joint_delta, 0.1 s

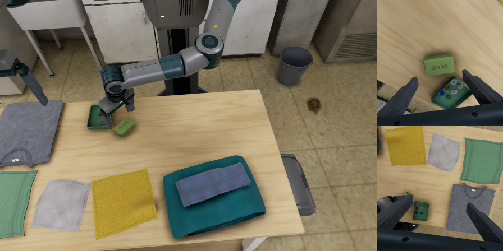R joints 119 45 -106 60 -75 104 -166, 687 -480 365, 0 0 -100, 0 -100 0, 128. L joints 81 -15 -84 61 -90 86 -58, 549 -269 86, -16 -17 -97, 73 -69 0, 106. Torso joints 724. Camera 1202 -15 917, -58 2 -82, 7 100 -2

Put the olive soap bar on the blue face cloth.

L469499479488482474492500
